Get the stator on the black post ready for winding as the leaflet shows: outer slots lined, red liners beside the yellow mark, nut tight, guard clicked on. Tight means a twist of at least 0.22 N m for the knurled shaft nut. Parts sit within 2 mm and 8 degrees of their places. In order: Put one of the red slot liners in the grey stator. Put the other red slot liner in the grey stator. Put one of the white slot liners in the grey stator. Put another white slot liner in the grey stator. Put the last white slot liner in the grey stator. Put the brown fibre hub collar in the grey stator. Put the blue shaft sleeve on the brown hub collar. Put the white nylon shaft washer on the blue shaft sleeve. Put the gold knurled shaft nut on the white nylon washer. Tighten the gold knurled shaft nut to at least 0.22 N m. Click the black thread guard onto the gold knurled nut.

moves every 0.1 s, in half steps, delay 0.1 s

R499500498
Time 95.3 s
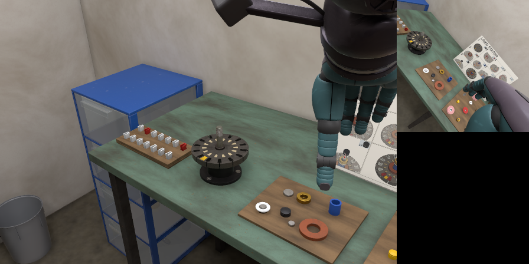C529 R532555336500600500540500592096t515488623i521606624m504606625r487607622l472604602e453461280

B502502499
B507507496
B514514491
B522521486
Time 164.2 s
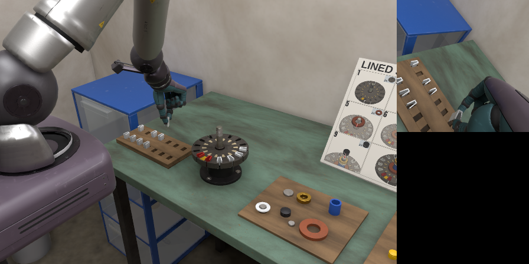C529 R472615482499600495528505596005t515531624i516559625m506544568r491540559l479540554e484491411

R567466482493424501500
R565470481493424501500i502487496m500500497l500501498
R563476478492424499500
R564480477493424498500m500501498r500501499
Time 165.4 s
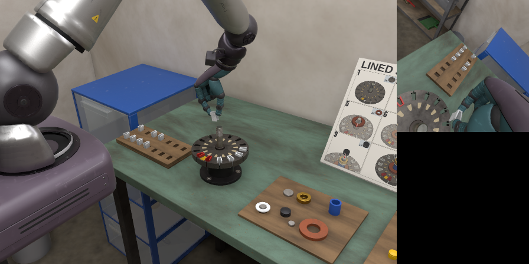C529 R504608471515599492416517552006t515532624i516559625m507545563r490543556l478542551e484491410

R559514455496424493500
R559520452498424491500
R556530452499430493500
R553538454499438493500e522536510
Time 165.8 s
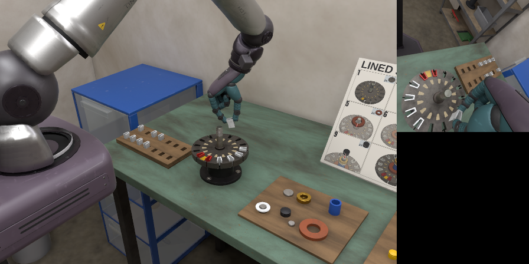C529 R514611464522598498403522513006t515532624i516559625m507545563r490543556l478542551e489497411

R541544465499454496500
R526542475500470497500
R512530487
R505518493
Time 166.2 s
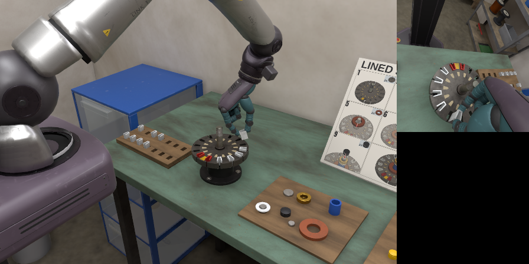C529 R520617459523597504403524489006t515532624i516559625m507545563r490543556l478542551e493502412

R500508497499498498500
hold
R499500498
hold
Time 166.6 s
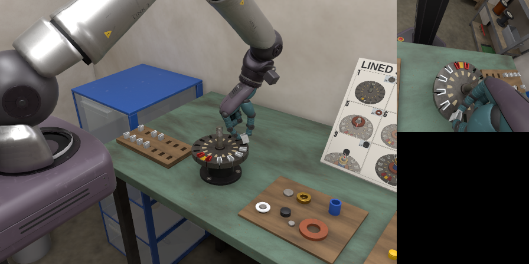C529 R521619459524597504404524486006t515532624i516559625m507545563r490543556l478542551e493504413

hold
R497502500
R497504503
R496508501
R494508500
R490506498
